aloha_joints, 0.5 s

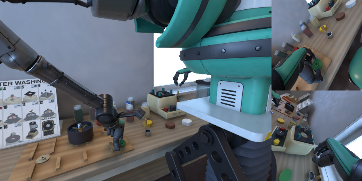R joints -62 139 14 77 -148 -45 -120, 539 -271 150, 12 24 -96, 42 87 26, 10, tips 15 35 124, 21 59 125, 4 60 125, -12 60 122, -27 62 109. L joints 26 93 -86 134 -14 -27 80, 240 263 12, 0 0 -100, -90 44 0, 21, tips 17 -22 107, 17 -71 108, 6 -44 65, -10 -42 57, -22 -41 52. Torso joints 340. Base. Camera -214 372 343, 90 -36 -24, -38 -92 -3
[0.458, 1.627, -1.504, 2.343, -0.241, -0.463, 1.392, 0.22, 0.017, -0.022, 0.107, 0.017, -0.071, 0.108, 0.006, -0.044, 0.065, -0.010, -0.042, 0.057, -0.022, -0.041, 0.052, -1.080, 2.435, 0.248, 1.342, -2.576, -0.791, -2.089, 0.10, 0.015, 0.035, 0.124, 0.021, 0.059, 0.125, 0.004, 0.060, 0.125, -0.012, 0.060, 0.122, -0.027, 0.062, 0.109, 0.340, 0.000, 0.000, 0.000]

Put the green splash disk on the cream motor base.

[0.466, 1.659, -1.479, 2.375, -0.174, -0.458, 1.345, 0.06, 0.017, -0.026, 0.106, 0.018, -0.067, 0.106, 0.006, -0.045, 0.065, -0.010, -0.043, 0.057, -0.021, -0.041, 0.052, -1.080, 2.435, 0.248, 1.342, -2.576, -0.791, -2.088, 0.10, 0.015, 0.035, 0.124, 0.021, 0.059, 0.125, 0.004, 0.059, 0.125, -0.012, 0.060, 0.122, -0.027, 0.061, 0.109, 0.340, 0.000, 0.000, 0.000]
